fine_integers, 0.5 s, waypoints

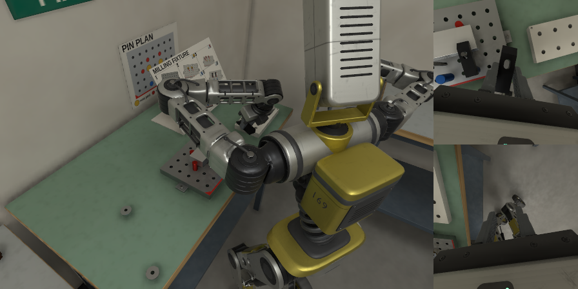R 312 -312 157, 0 0 -100, -60 -80 0, 36. L 352 21 149, 45 4 -89, 9 -100 0, 28. Base. Camera -276 466 740, 66 -34 -67, -44 -90 2
31203,-31200,15743,29813,-9873,-11,3611,35193,2148,14897,-30352,-1365,-7260,2776,0,0,0

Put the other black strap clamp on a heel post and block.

31218,-31148,15747,29807,-9871,-5,3612,35157,2285,14997,-30352,-1367,-7271,0,3,2,2750
